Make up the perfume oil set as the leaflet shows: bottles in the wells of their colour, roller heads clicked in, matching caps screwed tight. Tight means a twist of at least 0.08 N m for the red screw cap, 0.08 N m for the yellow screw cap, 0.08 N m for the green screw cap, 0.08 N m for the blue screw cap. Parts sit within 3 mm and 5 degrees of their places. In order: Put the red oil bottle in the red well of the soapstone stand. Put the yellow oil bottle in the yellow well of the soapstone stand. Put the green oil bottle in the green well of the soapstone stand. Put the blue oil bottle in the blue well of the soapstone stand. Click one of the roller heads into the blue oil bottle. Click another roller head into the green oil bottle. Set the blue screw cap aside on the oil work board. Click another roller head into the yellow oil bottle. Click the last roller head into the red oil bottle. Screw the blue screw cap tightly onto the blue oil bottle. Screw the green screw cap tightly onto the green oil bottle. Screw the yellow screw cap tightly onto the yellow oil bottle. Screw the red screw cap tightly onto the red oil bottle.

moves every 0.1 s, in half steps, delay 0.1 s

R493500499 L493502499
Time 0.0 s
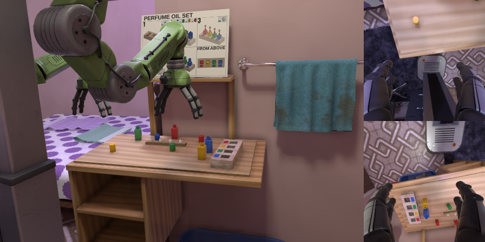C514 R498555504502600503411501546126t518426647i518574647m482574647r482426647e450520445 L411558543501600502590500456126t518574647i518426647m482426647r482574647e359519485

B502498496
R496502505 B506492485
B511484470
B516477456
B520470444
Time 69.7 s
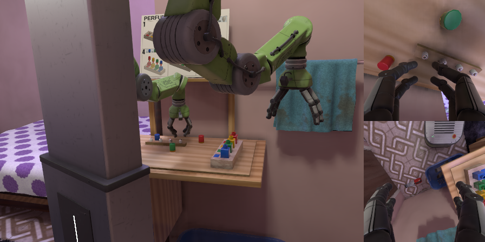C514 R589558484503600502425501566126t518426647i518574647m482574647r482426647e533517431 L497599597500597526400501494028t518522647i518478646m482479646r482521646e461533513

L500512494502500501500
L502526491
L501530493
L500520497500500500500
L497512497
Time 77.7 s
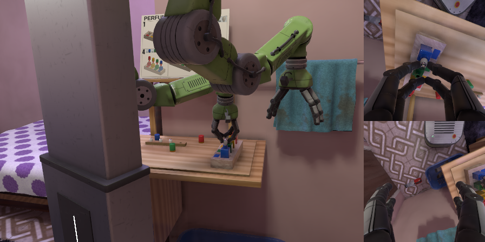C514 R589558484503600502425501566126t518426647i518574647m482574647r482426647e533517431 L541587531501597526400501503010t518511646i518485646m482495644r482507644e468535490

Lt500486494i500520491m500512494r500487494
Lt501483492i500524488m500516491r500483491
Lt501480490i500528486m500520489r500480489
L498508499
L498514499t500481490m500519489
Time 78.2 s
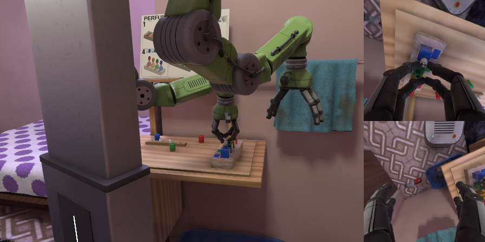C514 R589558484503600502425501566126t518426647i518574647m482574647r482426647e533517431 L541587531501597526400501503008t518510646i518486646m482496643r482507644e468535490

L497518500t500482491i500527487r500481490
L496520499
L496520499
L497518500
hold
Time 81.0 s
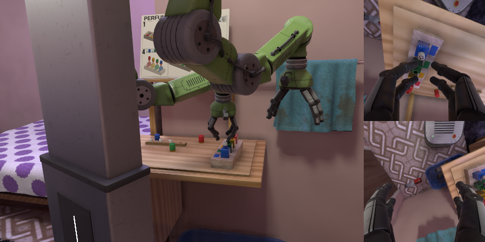C514 R589558484503600502425501566126t518426647i518574647m482574647r482426647e533517431 L537584536501597526400501502026t518521646i518479647m482479646r482520646e465536491

L425510583500498500500t500501500i500499500m500499500r500502500
L423516582502496501500
L426518576502496501500m500499500
L427516577502496501500
L428514580
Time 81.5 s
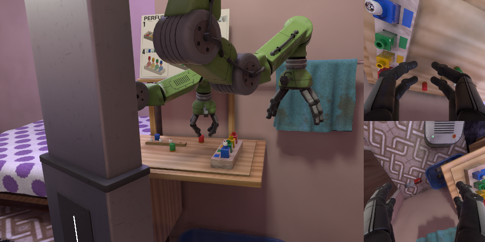C514 R589558484503600502425501566126t518426647i518574647m482574647r482426647e533517431 L519587557501597525400501500027t518521646i518478647m482478646r482522646e459537494

L429512581502496501500
L429514581
L430516580503496500500
L429518581
L428518583502496501500
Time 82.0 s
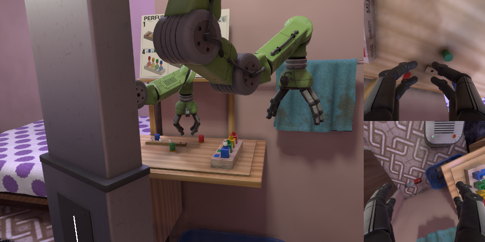C514 R589558484503600502425501566126t518426647i518574647m482574647r482426647e533517431 L502591579500597526400501497028t518522646i518478647m482478646r482522646e457536501

L427516585
L434516573
L446514556501498498500
L463516537
L479516521502498501500
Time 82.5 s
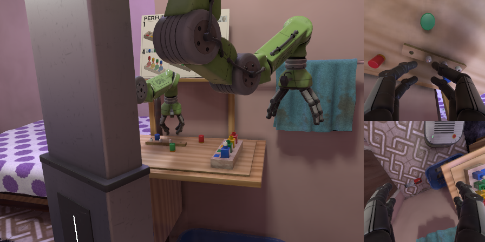C514 R589558484503600502425501566126t518426647i518574647m482574647r482426647e533517431 L486596598500597525400501495028t518522646i518478647m482478646r482522646e456534512

L491512508
hold
hold
hold
hold
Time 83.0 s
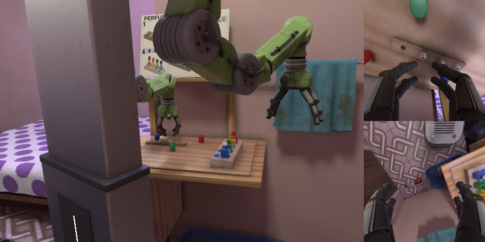C514 R589558484503600502425501566126t518426647i518574647m482574647r482426647e533517431 L484599600499597526400500494028t518522646i518478647m482478646r482522646e456534513

hold
hold
L501498498
hold
hold
L500498497
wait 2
L501514498501500498500
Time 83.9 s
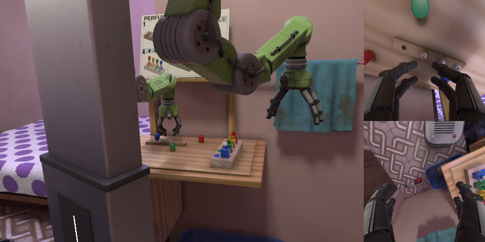C514 R589558484503600502425501566126t518426647i518574647m482574647r482426647e533517431 L484598600499597526400500494028t518522646i518478647m482478646r482522646e457534513

L503530497
L503534497
L501526498
L500514497
hold
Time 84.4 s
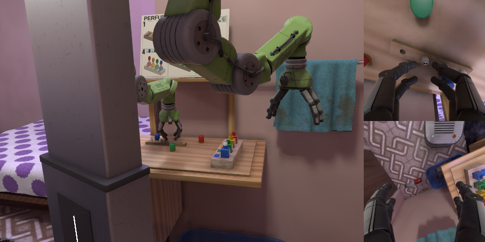C514 R589558484503600502425501566126t518426647i518574647m482574647r482426647e533517431 L485605600499597526400501494028t518522646i518478647m482478646r482522646e457534513

hold
L498500499t500499500i500502500m500502500r500498500
Lt500496500i500505500m500505500r500496500
Lr500496500
Lt500496500i500505500m500505500r500496500
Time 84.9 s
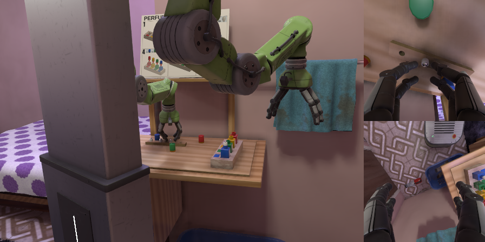C514 R589558484503600502425501566126t518426647i518574647m482574647r482426647e533517431 L485605600499597526400501494023t518519646i518480646m482481646r482520646e457534513

Lt500496500i500505500m500505500r500496500
Li500505500m500505500r500496500
Lt500496500i500505500m500505500r500496500
Lt500496500i500505500m500504500r500496500
Lt500501500i500500501r500496500
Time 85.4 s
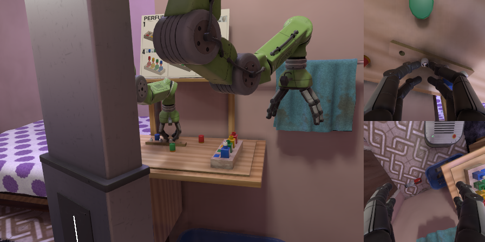C514 R589558484503600502425501566126t518426647i518574647m482574647r482426647e533517431 L485605600499597526400501494012t518514646i518486647m482489647r482514646e457534513

Lt500499500i500502500r500499500
Lt500489495i500517493m500515493r500486494
Lt500478490i500530484m500528484r500473485
Lt500473485i500537476m500532477r500468478
Lt500475486i500535477m500528480r500472481
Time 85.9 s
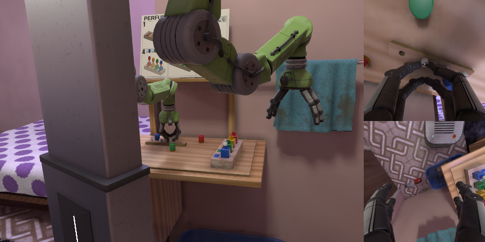C514 R589558484503600502425501566126t518426647i518574647m482574647r482426647e533517431 L485605600499597526400501494008t518512646i518488646m482496643r482506644e457534513

Lt500476487i500535479m500528482r500472483
Lt500477488i500533481m500526484r500474484
Lt500479489i500530483m500523486r500477486
L500496497t500486494i500522490m500515492r500485493
L500484497t501490496i500516494m500509496r500491496
L502472494
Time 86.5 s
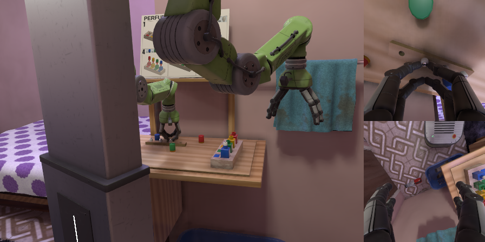C514 R589558484503600502425501566126t518426647i518574647m482574647r482426647e533517431 L485604600499596526400501494009t518512646i518488646m482496644r482507644e457534513

L514470481
L530472468
L551472454500502500500t500488495i500517492m500511495r500489495
L564470444t500486494i500520491m500513493r500486494
L574472437500502500500t500484493i500523489m500516491r500484492
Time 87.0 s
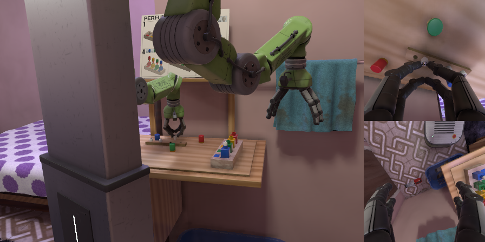C514 R589558484503600502425501566126t518426647i518574647m482574647r482426647e533517431 L492598592499596527400501495009t519512646i518488646m482496644r482507644e457535509

L581474435500504500500t500483492i500525487m500519489r500481490
L584474430t500481491i500528485m500521488r500479488
L584472427498504499500t500480489i500530483m500523486r500477486
L584474425t500480490i500529484m500522487r500478487
L583476423498504499500
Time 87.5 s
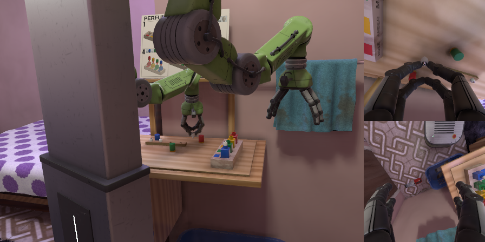C514 R589558484503600502425501566126t518426647i518574647m482574647r482426647e533517431 L515590572500596527400501498008t519511646i518488646m482496644r482506644e462536500

L581476425
L579478428498504499500
L580478432
L581476435499504502500t499484492i500525487m500518490r500482490
L570478441t499486493i501522489m500515492r500485492
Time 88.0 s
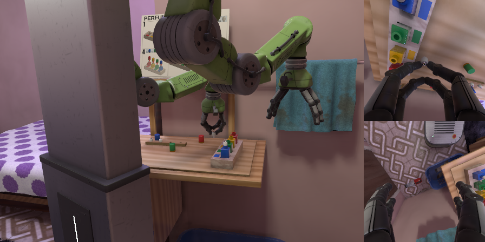C514 R589558484503600502425501566126t518426647i518574647m482574647r482426647e533517431 L536584554501596527400500501008t519511646i518488646m482496644r482507644e470534498

L555486449498502499500t500488494i501519491m500513493r500487493
L540496463t500492497i501513495m500507497r500493497
L529502475498502499500i501514495r500492497
L515502489t500490496i501514494m500508496
L503500497
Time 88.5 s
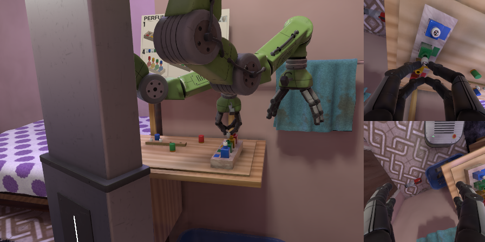C514 R589558484503600502425501566126t518426647i518574647m482574647r482426647e533517431 L546583545501596527400500502009t518513646i518488646m482496644r482508645e476532497

hold
hold
Lt500491496i501513494m500507496r500492496
Li500513495m500507497
hold
hold
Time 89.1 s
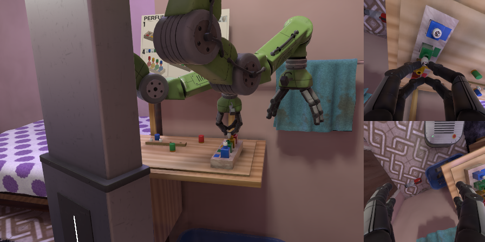C514 R589558484503600502425501566126t518426647i518574647m482574647r482426647e533517431 L547583545501596526400501502009t518513646i518488646m482496644r482507644e476532497

hold
hold
L497500500
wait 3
L495502503
L493504505
L492506503
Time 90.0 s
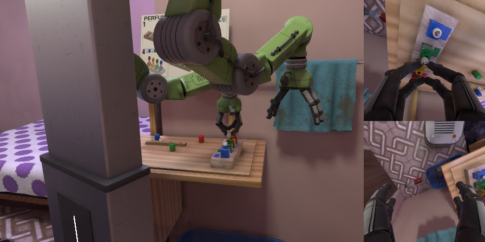C514 R589558484503600502425501566126t518426647i518574647m482574647r482426647e533517431 L546584545501596526400501502009t518512646i518488646m482495644r482507644e476532497

L496504502
L497506500
L498506499
L497508497
L500508497
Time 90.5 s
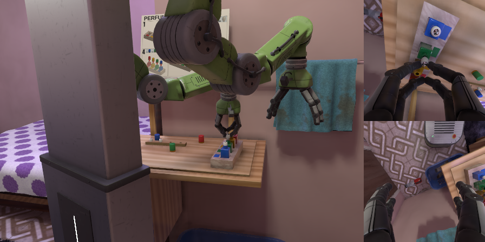C514 R589558484503600502425501566126t518426647i518574647m482574647r482426647e533517431 L546586546501596526400500502009t518512646i518488646m482495644r482507644e475532497

hold
hold
Lt500488495i500517493m500511495r500489495
Lt501486494i500520491m500514493r500486493
L496502499t501483492i500524488m500518490r500482491
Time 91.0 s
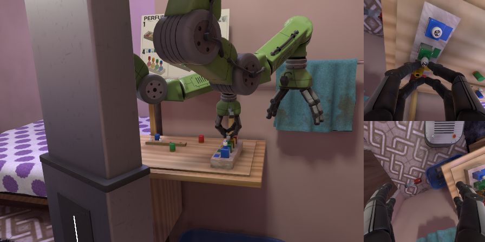C514 R589558484503600502425501566126t518426647i518574647m482574647r482426647e533517431 L546586546501596526400501502008t518512646i518488646m482496644r482507644e475532497

L496508499t500482491i500526486m500520488r500480489
L496516499t500480490i500528484m500522486r500478487
L497518497t500481490i500528485m500521487
L497518497m500522487r500477487
L495520496t500480489i500529484m500523485r500476486
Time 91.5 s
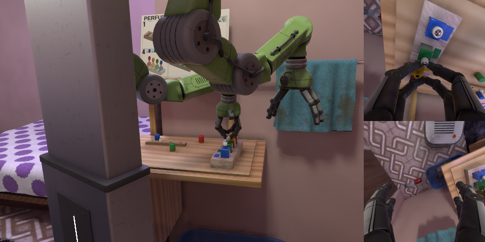C514 R589558484503600502425501566126t518426647i518574647m482574647r482426647e533517431 L546588546502596526400501502007t518511645i518489646m482496644r482507644e475532497

L495520496t501479489i500530483m500524484r500475485
L495516496i500531483m500525484
Lt501478488i500532482m500526483r500473483
Lt500477488
hold
hold
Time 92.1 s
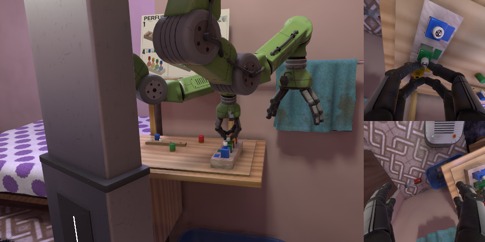C514 R589558484503600502425501566126t518426647i518574647m482574647r482426647e533517431 L546589546502596526400501502006t518511645i518489645m482497643r482506644e475533497

L494504495
L494496495t501483492i500525488m500520488r500479489
L495496496t500494498i500509497m500507497r500492497
L497496497t500501500i500499500m500499500r500501500
Lm500499500
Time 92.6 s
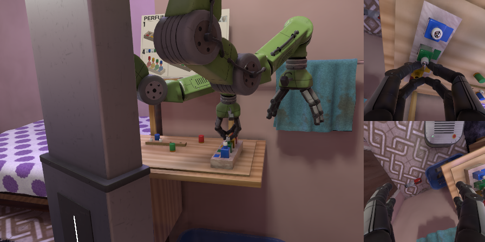C514 R589558484503600502425501566126t518426647i518574647m482574647r482426647e533517431 L545588546501597526400501502009t518513646i518488646m482495644r482508645e475533497

Lt500501499i500499499m500499499r500501499
Lt500501499i500499499m500499499r500502499
Lt500505500i500495500m500493501r500507501
Lt500507501i500492501m500488502r500509502
Li500494501m500488502r500509502
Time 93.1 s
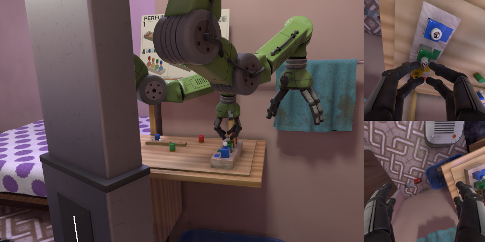C514 R589558484503600502425501566126t518426647i518574647m482574647r482426647e533517431 L545588545501597526400501502020t518518646i518482646m482488645r482514645e475533497

Lm500491502
Lt501501500r500504501
hold
hold
L492484503m500499500
L481468513
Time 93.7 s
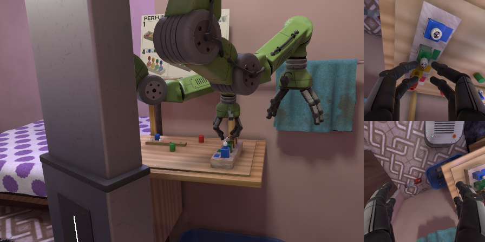C514 R589558484503600502425501566126t518426647i518574647m482574647r482426647e533517431 L545588545501597526400500502026t519521646i518479646m482480647r482520646e475533497

L461470530503498500500
L441482547
L424496563503498500500
L417504571504498501500t500503500i500497500m500497500r500504500
L412512574504496501500t500508500i500492500m500492500r500508500
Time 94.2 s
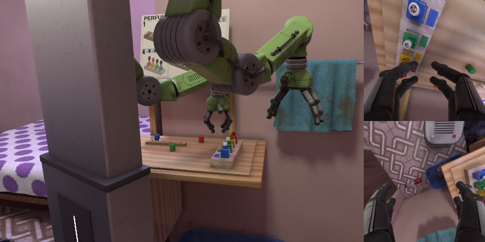C514 R589558484503600502425501566126t518426647i518574647m482574647r482426647e533517431 L532583557501596528400501501026t519521646i518479646m482479647r482521647e467534498

L412512574504496501500
L411512571504498501500r500505500
L411512566506498500500
L410516567506496500500
L410518570506496502500
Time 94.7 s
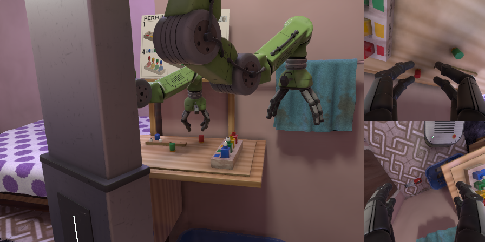C514 R589558484503600502425501566126t518426647i518574647m482574647r482426647e533517431 L510587576501595531400501499041t519529646i518471646m482471647r482529647e459536500

L412520574506496502500
L414518574
L416516573504498501500
L417514574506498500500
L419512572506496500500
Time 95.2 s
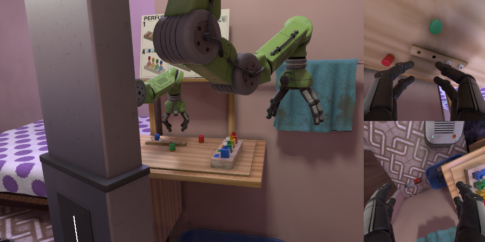C514 R589558484503600502425501566126t518426647i518574647m482574647r482426647e533517431 L488592596500594534400501497042t519529646i518471646m482471647r482529647e455536507

L420510571504496501500
L428508565506498502500
L438510552504498501500
L456516536
L474518520503498500500
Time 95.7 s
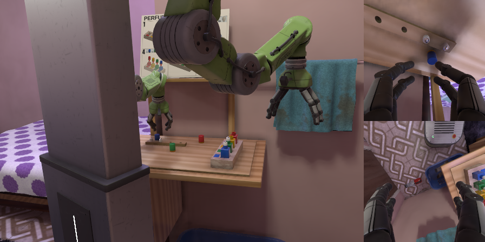C514 R589558484503600502425501566126t518426647i518574647m482574647r482426647e533517431 L470595614499593537400501494042t519529646i518471646m482471647r482529647e453533517

L489512506
L497502500
hold
hold
hold
hold
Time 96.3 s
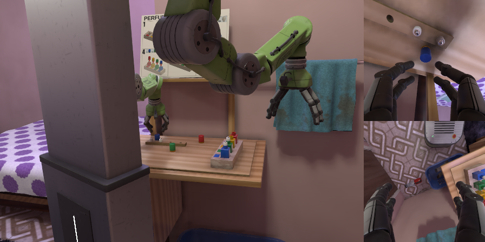C514 R589558484503600502425501566126t518426647i518574647m482574647r482426647e533517431 L468598616498593538400501494042t519529646i518471646m482471647r482529647e452533518

hold
hold
L503498497
hold
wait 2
L497514495
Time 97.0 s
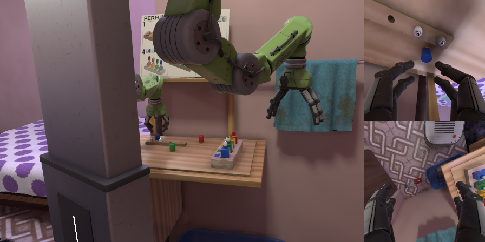C514 R589558484503600502425501566126t518426647i518574647m482574647r482426647e533517431 L468598616498593538400501494042t519529646i518471646m482471647r482529647e452533518

L497530492500502500500
L497534492
L498526496
L500516497
L500504497
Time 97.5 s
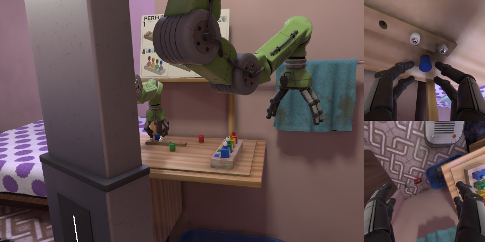C514 R589558484503600502425501566126t518426647i518574647m482574647r482426647e533517431 L468604615499593538400501494042t519529646i518471646m482471647r482529647e452533518

hold
Lt500498500i500502500m500503500r500497500
Lt500493500i500508500m500509500r500492500
Lt500489500i500512500m500512500r500488500
Lt500489500i500512500m500512500r500488500
